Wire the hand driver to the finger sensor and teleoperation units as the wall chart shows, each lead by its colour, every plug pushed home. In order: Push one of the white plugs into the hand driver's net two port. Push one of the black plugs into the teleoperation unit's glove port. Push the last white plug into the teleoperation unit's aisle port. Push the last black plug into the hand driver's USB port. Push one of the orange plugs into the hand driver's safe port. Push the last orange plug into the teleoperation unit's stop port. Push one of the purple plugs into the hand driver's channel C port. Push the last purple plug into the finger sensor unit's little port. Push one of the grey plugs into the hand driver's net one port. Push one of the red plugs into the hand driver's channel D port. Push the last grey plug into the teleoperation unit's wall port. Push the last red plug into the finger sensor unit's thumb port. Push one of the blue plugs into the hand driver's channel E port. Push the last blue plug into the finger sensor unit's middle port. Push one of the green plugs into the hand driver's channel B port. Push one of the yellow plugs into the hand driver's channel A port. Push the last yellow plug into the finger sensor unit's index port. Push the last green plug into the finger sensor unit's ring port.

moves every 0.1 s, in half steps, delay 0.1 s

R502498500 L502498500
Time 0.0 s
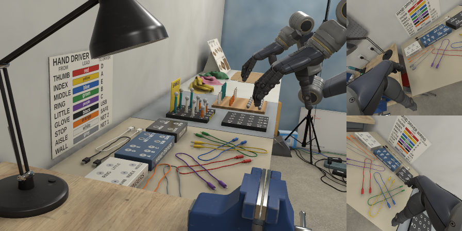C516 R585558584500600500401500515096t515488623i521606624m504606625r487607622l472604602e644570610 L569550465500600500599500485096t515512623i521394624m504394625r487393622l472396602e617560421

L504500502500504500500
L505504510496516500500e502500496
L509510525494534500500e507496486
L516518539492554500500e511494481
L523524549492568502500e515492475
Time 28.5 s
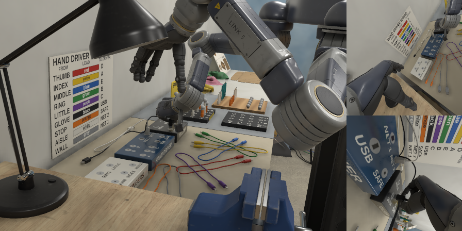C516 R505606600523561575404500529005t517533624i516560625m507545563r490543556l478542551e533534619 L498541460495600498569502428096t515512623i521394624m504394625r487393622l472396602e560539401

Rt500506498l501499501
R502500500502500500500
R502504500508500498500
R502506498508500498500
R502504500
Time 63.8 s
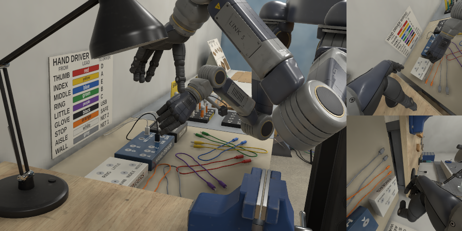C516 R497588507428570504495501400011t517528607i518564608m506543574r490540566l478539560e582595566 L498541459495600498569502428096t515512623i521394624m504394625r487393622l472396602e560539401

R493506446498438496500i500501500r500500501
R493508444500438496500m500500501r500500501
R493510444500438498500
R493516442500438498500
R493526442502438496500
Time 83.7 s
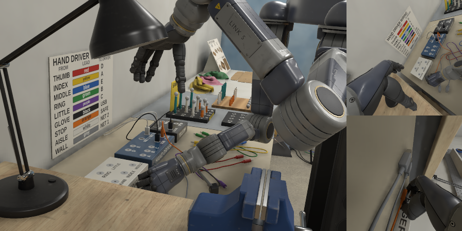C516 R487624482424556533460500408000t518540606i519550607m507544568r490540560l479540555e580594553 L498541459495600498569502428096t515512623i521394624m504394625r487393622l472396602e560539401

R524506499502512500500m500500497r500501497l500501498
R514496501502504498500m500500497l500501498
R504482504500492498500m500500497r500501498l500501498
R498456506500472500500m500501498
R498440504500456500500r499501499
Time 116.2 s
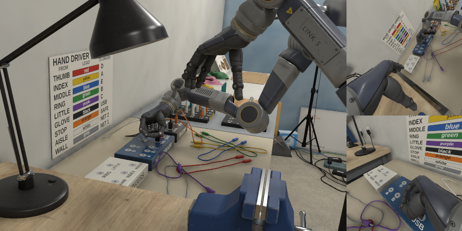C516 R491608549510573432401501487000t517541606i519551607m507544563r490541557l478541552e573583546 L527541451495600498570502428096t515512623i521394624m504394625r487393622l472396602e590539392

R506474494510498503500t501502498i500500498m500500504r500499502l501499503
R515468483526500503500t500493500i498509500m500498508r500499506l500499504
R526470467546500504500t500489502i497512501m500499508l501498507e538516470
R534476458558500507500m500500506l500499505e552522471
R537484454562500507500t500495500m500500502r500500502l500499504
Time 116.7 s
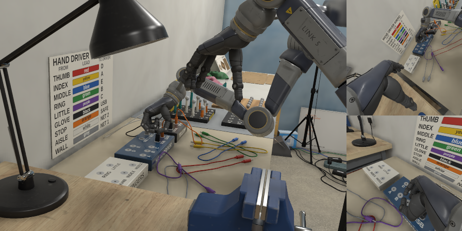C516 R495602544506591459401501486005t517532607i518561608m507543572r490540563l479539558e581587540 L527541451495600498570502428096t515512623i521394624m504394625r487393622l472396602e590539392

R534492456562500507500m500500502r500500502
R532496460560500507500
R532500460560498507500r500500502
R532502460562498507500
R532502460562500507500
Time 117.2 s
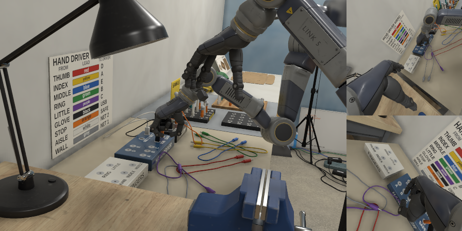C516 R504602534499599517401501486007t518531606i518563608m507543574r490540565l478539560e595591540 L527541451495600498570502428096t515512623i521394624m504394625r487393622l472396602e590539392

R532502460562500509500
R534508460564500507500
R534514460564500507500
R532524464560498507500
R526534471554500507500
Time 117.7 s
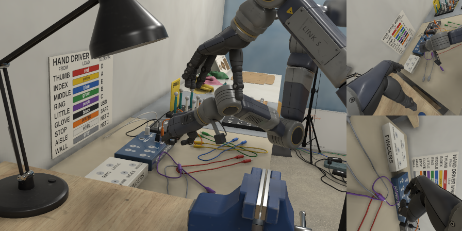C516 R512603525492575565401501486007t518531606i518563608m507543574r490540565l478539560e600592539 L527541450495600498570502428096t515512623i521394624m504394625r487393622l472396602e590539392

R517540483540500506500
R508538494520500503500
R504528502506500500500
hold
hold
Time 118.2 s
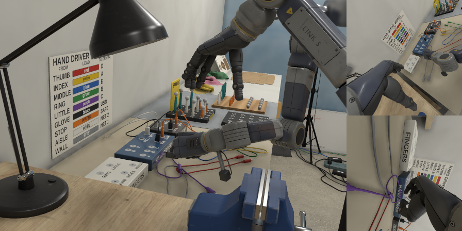C516 R515612523489556582401501486007t518531606i518563608m507543574r490540565l478539560e601593539 L527541450495600498570502428096t515512623i521394624m504394625r487393622l472396602e590539392

hold
R502510506
R499520512498500500500
R499528518496500500500
R499534522496502502500
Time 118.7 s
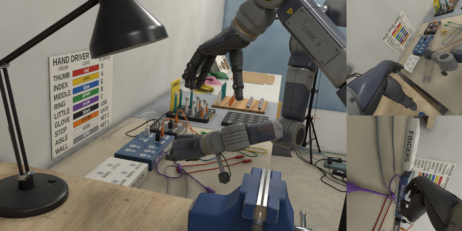C516 R515616524489558581401501486007t518531606i518563608m507543574r490540565l478539560e602593541 L527541450495600498570502428096t515512623i521394624m504394625r487393622l472396602e590540392

R499536520
R499532516
R501524510
R502516506
hold
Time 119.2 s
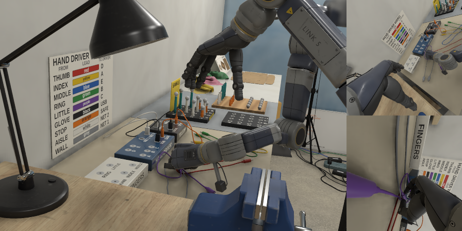C516 R514623528490558581401500487007t518531606i518563608m507543574r490540565l478539560e603594543 L527541450495600498570502428096t515512623i521394624m504394625r487393622l472396602e590540392

hold
R502500502
hold
hold
hold
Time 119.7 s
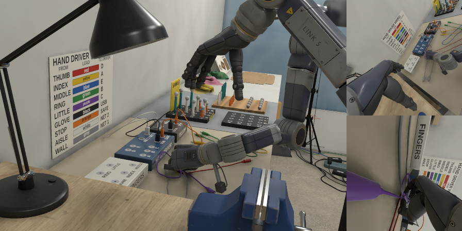C516 R514624528490558581401500487007t518531606i518563608m507543574r490540566l478539560e603594543 L527541450495600498570502428096t515512623i521394624m504394625r487393622l472396602e590540392

Rt500505501i501495500
hold
Rt500504500i500495500
Ri500499499
Rt500500498i500497498
Rt501505497i501493496m500500498r500500498l501501498
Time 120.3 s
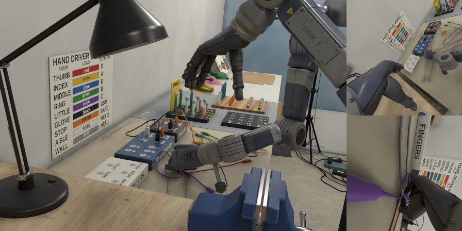C516 R514624528490558581401500487002t517535607i518559608m507543574r490540565l478539560e603594543 L527541450495600498570502428096t515512623i521394624m504394625r487393622l472396602e590540392

Rt501509495i502489494m500500497r500500497
Rt501510495i502489494m500500497l501500497
Rm500500497r500500497l500500498
Rm500500497r500500497l500500498
Rt501508496i502491495m500500497l500500498
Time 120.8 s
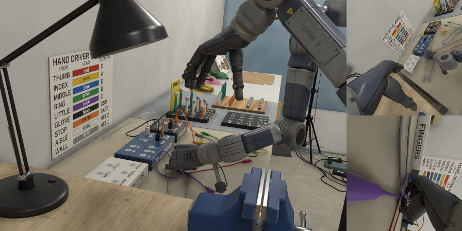C516 R514624528490558581401500487000t517535606i518557607m507543570r491540562l479539557e603594543 L527541450495600498570502428096t515512623i521394624m504394625r487393622l472396602e590540392

Rt501505498i501494497m500500497r500500497l501501498
Rt501504498i501495498m500500497l501501498
R500490502m500500497r499501497l500501498
R500472504m500500497l500500498
R496446508488500499500i501494497m500501498l500500498
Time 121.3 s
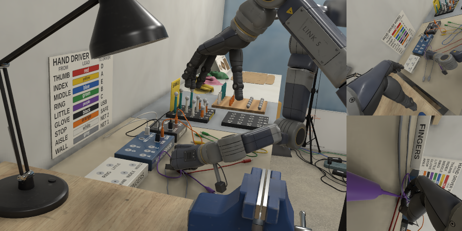C516 R514623528490558581401500487000t517535606i519557608m507543566r491540558l479541553e603594543 L527541450495600498570502428096t515512623i521394624m504394625r487393622l472396602e590540392

R493420512468500496500
R493406516452500493500t501506498m500501499r500501499l500501499e495496488
R493406518444500493500t501507497i502493496m500501499
R491410518440500493500t501508497i502492496r500502499
R489416521438500493500t501509496i502491495
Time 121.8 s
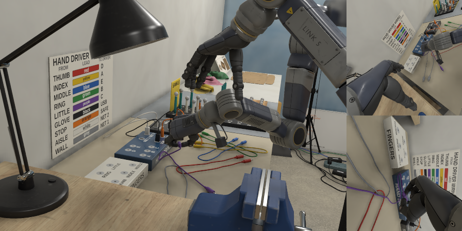C516 R512601530493585552401500487001t518535606i519557608m507545563r490542556l478541551e600593540 L527541450495600498570502428096t515512623i521394624m504394625r487393622l472396602e590540392

R481428527438500493500t501510495i501490494
R470440534438500491500i501489494
R462456544436500491500
R453472554436500493500
R447492557438500493500
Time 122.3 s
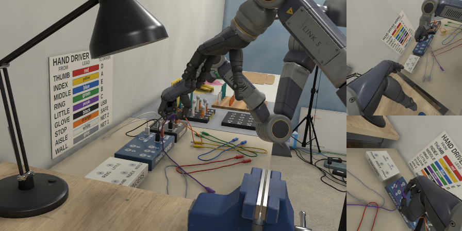C516 R504585537501600495401501487001t517535606i520556608m507545563r490543556l478542551e581585534 L527541450495600498570502428096t515512623i521394624m504394625r487393622l472396602e590540392

R445512559438500493500e431464512
R451536553438500495500e447472519
R464564542438500495500
R479584527448500493500
R493588512468502496500
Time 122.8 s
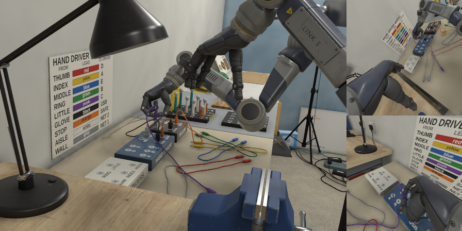C516 R491592548508583445401500486000t517535606i521556608m507545563r490543556l478542551e569579539 L527541451495600498570502428096t515512623i521394624m504394625r487393622l472396602e590540392

R502576502484502499500
R504552500
R504530500
hold
hold
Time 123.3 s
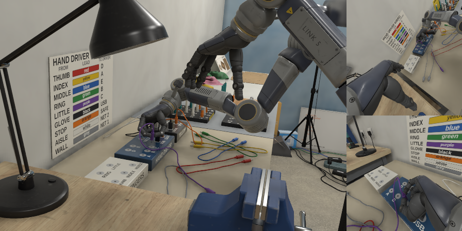C516 R490608549509573432401500486000t517535606i521556608m507545563r490543556l478542551e571581543 L527541451495600498570502428096t515512623i521394624m504394625r487393622l472396602e590540392

Rt503510495
hold
hold
hold
R502500498
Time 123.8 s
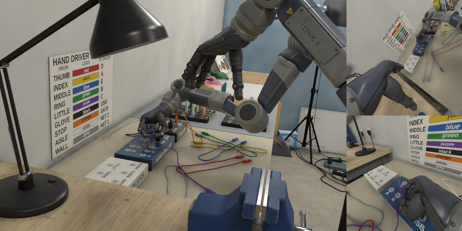C516 R490609549509573432401500486000t518535606i521556608m507545563r490543556l478542551e571581543 L527541451495600498570502428096t515512623i521394624m504394625r487393622l472396602e590539392

hold
hold
R502498500
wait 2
R502502498496500496500
R500504496494500494500
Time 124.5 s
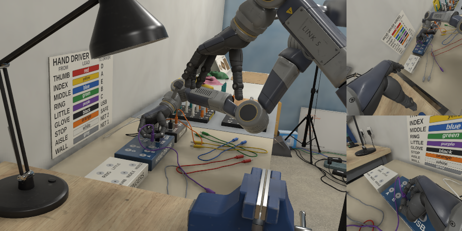C516 R491609548510572431401501486000t518535606i521556608m507545563r490543556l478542551e571581543 L527541451495600498570502428096t515512623i521394624m504394625r487393622l472396602e590539392

R500506498496500496500
R502506500498500498500
R502506502
R502506500
R502506500
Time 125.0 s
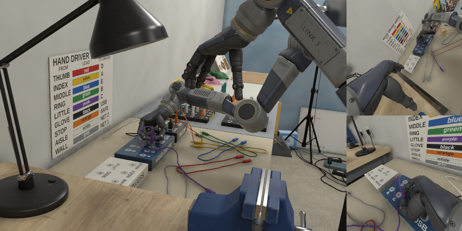C516 R490611548512570430401503486000t518535606i521556608m507545563r490543556l478542551e571581543 L527541451495600498570502428096t515512623i521394624m504394625r487393622l472396602e590539392

R502504500
hold
hold
R502500502510500503500t503515492i501485489
R502500504520500503500t504518490i502483487
R502500504522500503500t504519490i503482487
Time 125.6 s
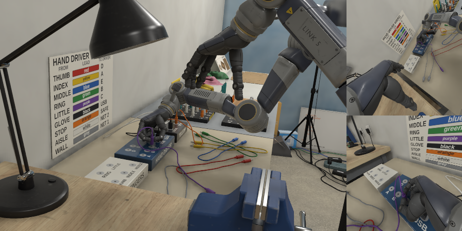C516 R490611548511574434401502486001t518535606i520556608m507545563r490543556l478542551e572582542 L527541451495600498570502428096t515512623i521394624m504394625r487393622l472396602e590539392

R502500504522500503500i503482487
R504504506514500501500t503519489i504482488
R506510504
R506514504
R506516502
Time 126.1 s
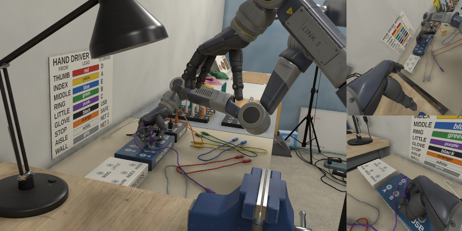C516 R490612549509582443401502487000t522536606i518557608m507545563r490543556l478542551e574583542 L527541450495600498570502428096t515512623i521394624m504394625r487393622l472396602e590539392

R506516502
R508520502e500500496
R508524502t499518490
R508526502
R508524502
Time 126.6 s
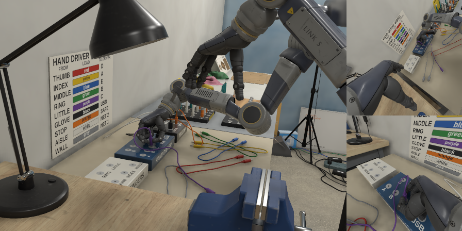C516 R490614549508582443401501487000t523537605i519557608m507545563r490543556l478542551e573582541 L528541450495600498570502428096t515512623i521394624m504394625r487393622l472396602e590540392

hold
hold
R506510502
R506502502
R504498502
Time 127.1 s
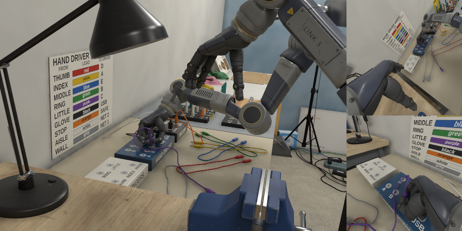C516 R490614549509582444401502487000t523537605i518557608m507545563r490543556l478542551e573582541 L527541450495600498570502428096t515512623i521394624m504394625r487393622l472396602e590540392

R504496502
R504496502
Rt498517490i505480486
hold
hold
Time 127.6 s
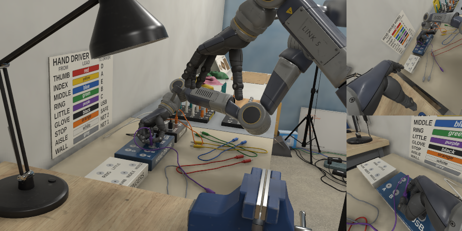C516 R490613549510582444401502487000t522537605i518558609m507545563r490543556l478542551e573582541 L527541450495600498570502428096t515512623i521394624m504394625r487393622l472396602e590539392

Rt499510494i503487492
Rt500502499i501497499
Rt500499500i500501500
Rt501498500i500503500
Rt500497501i499504499
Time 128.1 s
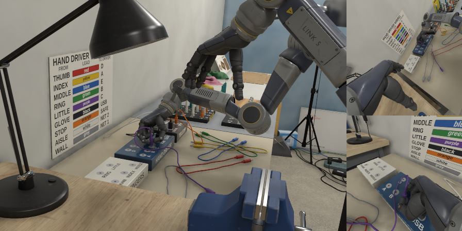C516 R490613549510582443401503487002t522535606i518559610m507545563r490543556l478542551e573582541 L527541451495600498570502428096t515512623i521394624m504394625r487393622l472396602e590539392

Rt499495500i499507499m500499502r500499501l500499501
Rt496493500i499505499m500499506r500498504l500498504
Rt496495500i500502499m500498507r500499504l500499503
Rt497499500m500499507r500499507l501499505
Rm499500506l501499504
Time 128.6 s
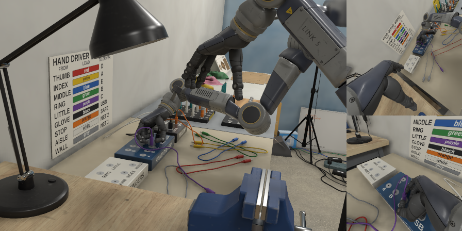C516 R490613549510582443401503487011t519528606i518565608m507543570r490541561l478540555e573582541 L527541451495600498570502428096t515512623i521394624m504394625r487393622l472396602e590540392

Rr500499505l501499504
Rr500500502
R502496500r500500502
R500492502502500502500m500500501r500500501l500500501
R500488504502500504500
R500488504502500504500
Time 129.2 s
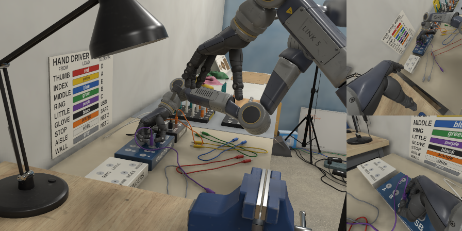C516 R490612549509582444401502487009t518530606i518565608m506543574r490540566l479539559e573582541 L527541451495600498570502428096t515512623i521394624m504394625r487393622l472396602e590540392

R500492504
hold
hold
Rt499502501i500497500
Rt499505501i500495500
hold
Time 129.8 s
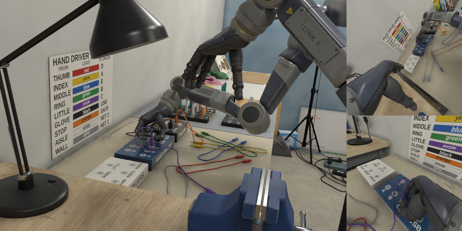C516 R489611550508583445401501487009t518530606i518564608m506543574r490540566l479539560e573582541 L527541451495600498570502428096t515512623i521394624m504394625r487393622l472396602e590540392

Rt500503500i501495500
R502498500t501497500i501495500
Ri500495500
Ri500495500
Rt500499499i501495499
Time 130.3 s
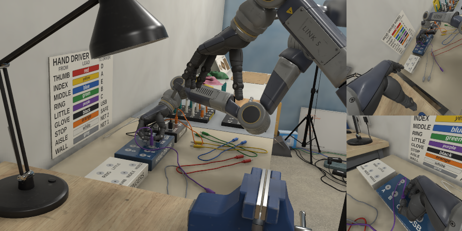C516 R489611550508583445401501487004t518531607i518556608m506543574r490540566l479539560e573582541 L527541451495600498570502428096t515512623i521394624m504394625r487393622l472396602e590540392

Rt500503498i501497498
Rt501511495i502492494m500500498r500500498l500501498
Rt501515493i502489492m500500497r500500497l501500497
Ri502488492m500500497l501500497
Rt501513494i502486491m500500497r500500497l501501497
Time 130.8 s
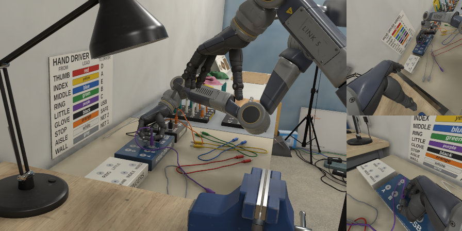C516 R489611550508583445401501487001t518533606i519555608m506543572r490540564l479539557e573582541 L527541451495600498570502428096t515512623i521394624m504394625r487393622l472396602e590540392

Rt500508496i501490494m500500497r500500497l501500497
Rm500500497l500500498
Rm500500497r500500497l500500498
Rm500500497l500500498
hold
R504500502m500500497r500501498l500501498
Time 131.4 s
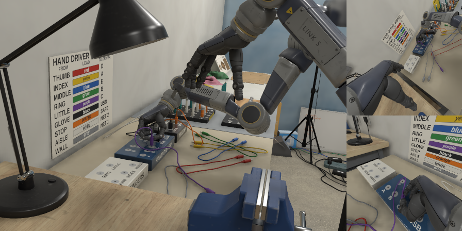C516 R489611550508583445401501487001t518534607i519555609m506543567r490540559l479540553e573582541 L527541451495600498570502428096t515512623i521394624m504394625r487393622l472396602e590540392

R506502504
R506506502
R504510502t501510495i503488493m500501498r499501499l500501499
R504514500t501512493i503487491
R504516500t501514492i503485490m500501499r500501499
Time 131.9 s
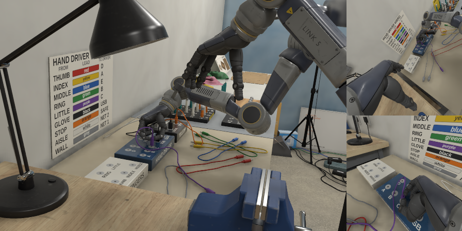C516 R490611550508583444401500487001t518534607i519555608m506544563r490541557l478541551e573582541 L528541450495600498570502428096t515512623i521394624m504394625r487393622l472396602e590540392

R504516500t501516491i504484489m500501500r500501499
R506518498t501517489i504483488
R506520498t501518489i504482488r500501499
R506520496
Ri504483489
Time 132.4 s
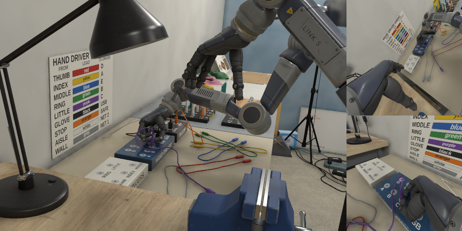C516 R490613551507583444401500487001t519534607i519554607m506545563r490542556l478541551e574583542 L527541451495600498570502428096t515512623i521394624m504394625r487393622l472396602e590540392

hold
hold
R504510494
R504502494
R502498494
R502494494
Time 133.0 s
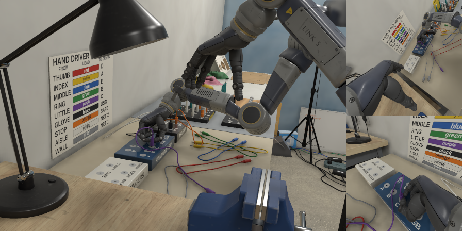C516 R489613551508583444401501487001t518534607i519554607m506545563r490543556l478541551e573583542 L527541451495600498570502428096t515512623i521394624m504394625r487393622l472396602e590540392

hold
hold
R504498494t502514492i503486491
Rt501505497i501495497
Rt500499500i500501500
Rt500497500i500502500
